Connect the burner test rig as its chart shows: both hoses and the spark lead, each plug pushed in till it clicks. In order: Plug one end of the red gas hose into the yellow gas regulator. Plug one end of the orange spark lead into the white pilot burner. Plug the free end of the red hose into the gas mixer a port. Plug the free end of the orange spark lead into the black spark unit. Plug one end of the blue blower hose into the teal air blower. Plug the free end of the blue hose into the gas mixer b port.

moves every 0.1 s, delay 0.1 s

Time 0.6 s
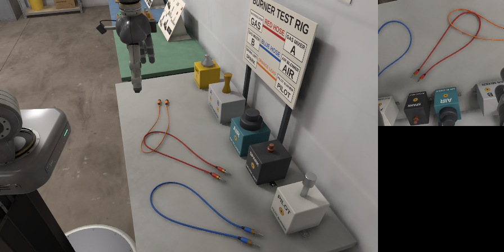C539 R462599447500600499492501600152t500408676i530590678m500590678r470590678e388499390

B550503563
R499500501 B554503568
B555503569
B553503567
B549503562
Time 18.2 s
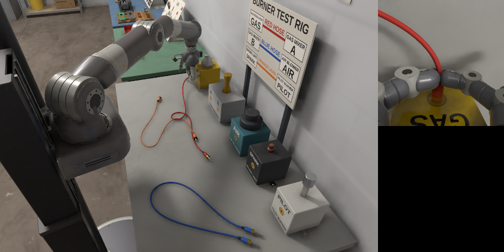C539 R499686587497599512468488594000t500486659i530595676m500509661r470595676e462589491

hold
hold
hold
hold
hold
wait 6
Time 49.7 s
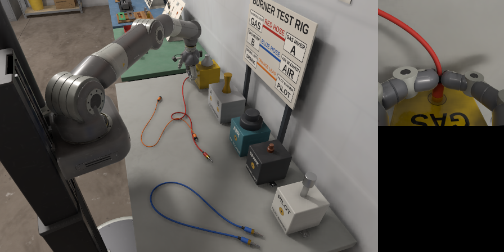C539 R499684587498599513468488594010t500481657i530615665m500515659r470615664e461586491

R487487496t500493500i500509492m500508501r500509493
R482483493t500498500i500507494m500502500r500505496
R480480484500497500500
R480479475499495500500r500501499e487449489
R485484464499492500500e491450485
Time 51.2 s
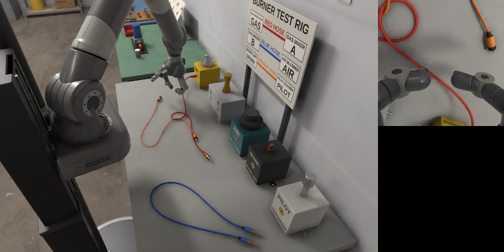C539 R478673527495599509424490564023t500476658i530624657m500522660r470622659e460528462

R490501452499487500500
R490503453499487500500
R490505453498487500500
R490512457497488499500e498494494
R492521463496489497500e495501506
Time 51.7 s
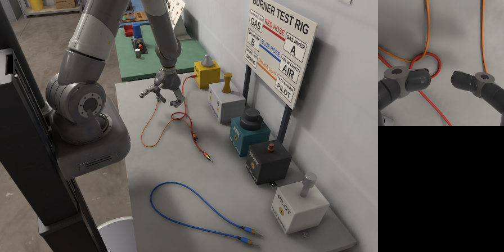C539 R472676501494600505410492543022t500476658i530624657m500522660r470622659e461520452

R494524474496492496500
R496523483497495497500
R498515490498497498500
R499506497499499499500
hold
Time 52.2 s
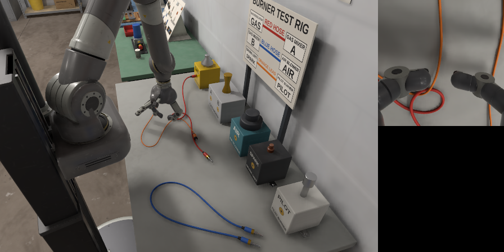C539 R470686492498600501406498534022t500476658i530624657m500522660r470622659e460524457

R500500500
hold
R500507499
R499517499
R499524500
R499527500
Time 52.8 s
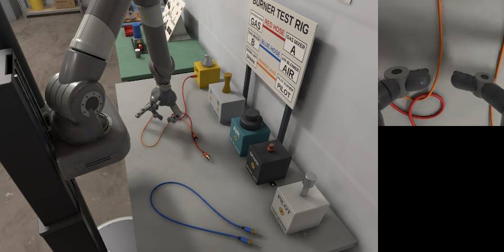C539 R470691492498600500406498534022t500476658i530624657m500522660r470622659e462529462

R500523499
R501517499
R501509499
hold
R499503500
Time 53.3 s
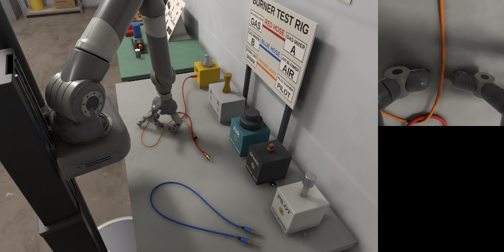C539 R470700491498600500406498534021t500477656i530624657m500522660r470622659e464535467

Rt500499502m500500501
Rm500499500r500502498
Rt500501500i500497503m500495498r500500499
R499502501t500504499i500493506m500492497r500496503
R499502501t500505499i500493506m500491497r500493505
Ri500492506r500493505
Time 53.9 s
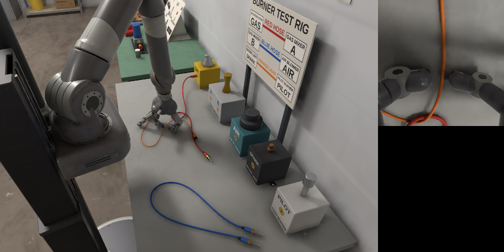C539 R470700492499600500406499534014t500479656i530620661m500516657r470617663e464535467

R500500500500500500500t500504500i500492506m500495499r500493505
Rt500504500i500492506m500496499
Rt500504499i500492505m500496499r500495504
Rt500505499i500492505m500496499
Ri500492505m500497500r500496503
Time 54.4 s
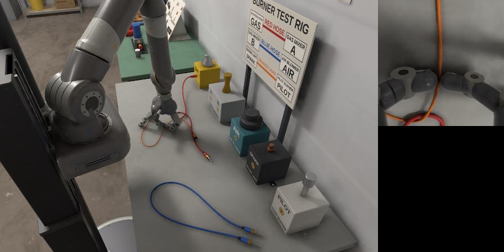C539 R470700492497600501406497534001t500484655i530613666m500509656r470613667e465535465

Rt500504500i500492505m500497500
Rm500496500r500495503
Rt500505499i500492505
Rm500495499
Rt500505498r500493505
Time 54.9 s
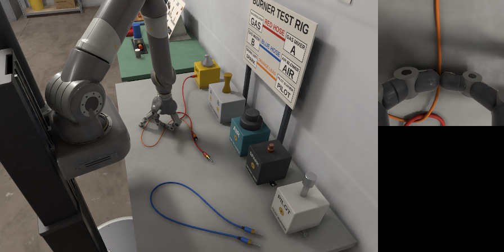C539 R470700492497600501406496534000t500487657i530612667m500508657r470612667e466535465

Rt500506498i500492505m500494498r500492505
Rr500493505
Ri500492505m500493497r500496503
Rt500506497i500492505r500495503
Rr500496502
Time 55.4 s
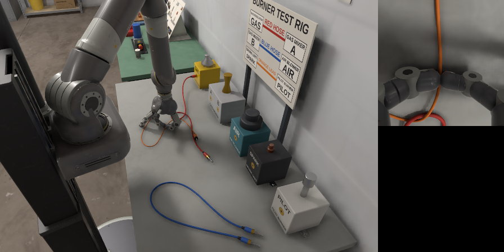C539 R470700492497600501406496534000t500487658i530611668m500508658r470611668e466534465

Ri500492505
Ri500492505
Ri500492505
hold
R502501499t500508496i500492505m500490495r500500501
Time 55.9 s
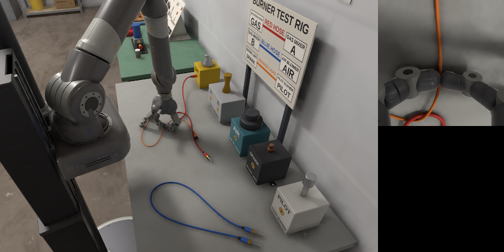C539 R470700492496600502406496534000t500488658i530609669m500508658r470609669e466534465

R501495498t500513491i500493504m500481488r500501499
R499487498499500499500t500518488m500474482
R496476497500500500500t500518487i500494503m500474481r500497501
R494468496500500501500i500495503r500494504
R492462498500500502500t500519487i500494503m500474481r500492505
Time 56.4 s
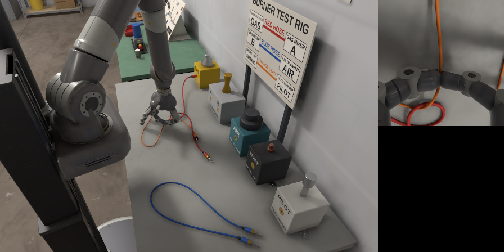C539 R468690491496600501406495534000t500488658i530601674m500508658r470606671e463526458

R491458500500500502500r500493504
R490456500500500502500r500497501
R488455499i500498501m500473481r500498501
R488455499i500498501r500498501
R488456498r500496501
